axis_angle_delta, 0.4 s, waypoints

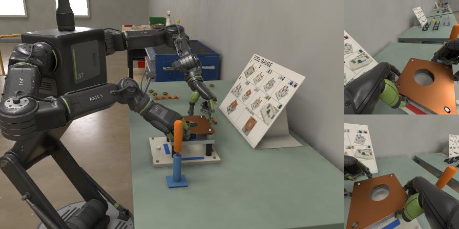R 528 -123 95, 18 49 -85, 97 -24 7, 33, tips 13 14 124, 14 79 125, 7 44 72, -10 40 65, -21 39 59. L 559 10 102, -4 -41 -91, -97 24 -7, 39, tips 12 -10 124, 13 -85 125, 6 -44 69, -10 -41 62, -21 -39 56. Base. Camera 822 -952 517, -33 87 -37, 93 36 2

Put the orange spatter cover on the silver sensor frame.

right position: -0.2 -1.3 0.1; rotation: -0.14 -0.97 -0.21 0.2; gripper: 4.0; thumb: -0.1 -0.5 0.0; index: 0.0 0.5 0.0; middle: 0.0 0.0 0.0; ring: 0.0 0.0 -0.1; little: 0.0 0.0 0.0
left position: 0.3 1.2 0.2; rotation: -0.38 -0.76 -0.53 0.3; gripper: 4.0; thumb: 0.0 0.1 0.0; index: 0.0 0.0 0.0; middle: 0.0 0.0 0.0; ring: 0.0 0.0 0.1; little: 0.0 0.0 0.0
base: 0.0 0.0 0.0
